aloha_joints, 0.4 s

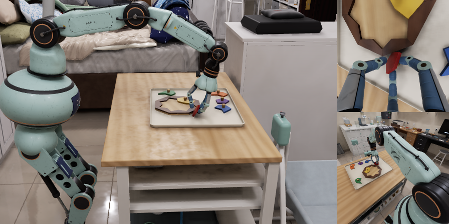R joints 10 65 47 2 78 0, 581 -103 41, -29 6 -96, 94 -18 -29, 32, tips 0 -24 147, 21 12 147, -20 12 147. Torso joints 275. Base. Camera 368 -1632 661, 5 92 -39, 100 -5 1
[0.172, 1.131, 0.813, 0.033, 1.358, 0.003, 0.22, 0.000, -0.024, 0.147, 0.021, 0.012, 0.147, -0.020, 0.012, 0.147, 0.275, 0.000, 0.000, 0.000]

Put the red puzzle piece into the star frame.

[0.172, 1.122, 0.826, 0.033, 1.355, 0.003, 0.22, 0.000, -0.024, 0.147, 0.020, 0.012, 0.147, -0.020, 0.012, 0.147, 0.275, 0.000, 0.000, 0.000]
